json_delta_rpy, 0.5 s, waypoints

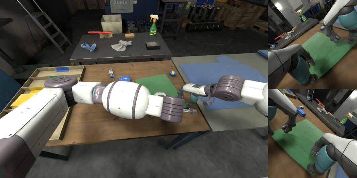R 519 -360 868, -4 -2 -100, 93 36 -4, 34, tips 21 31 153, 29 86 155, 6 85 155. L 482 -183 865, 1 0 -100, -100 4 -1, 34, tips 21 -31 153, 30 -85 155, 6 -85 155. Base. Head -6 50. Camera 205 -8 1407, 63 -6 -77, -10 -100 0

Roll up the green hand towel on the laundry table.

{"right": {"position": {"x": -12.8, "y": 3.5, "z": -11.5}, "rotation": {"roll": 1.8, "pitch": -7.9, "yaw": 0.4}, "grip": 0.28, "thumb": {"thumb_x": 0.2, "thumb_y": 0.0, "thumb_z": 0.0}, "middle": {"middle_x": 0.8, "middle_y": 0.5, "middle_z": 0.6}}, "left": {"position": {"x": -4.9, "y": -3.6, "z": -9.4}, "rotation": {"roll": 1.1, "pitch": -5.3, "yaw": -0.1}, "thumb": {"thumb_x": -0.1, "thumb_y": -0.1, "thumb_z": 0.0}}, "base": {"forward": -0.1, "left": 0.0, "turn_left": 0.0}}
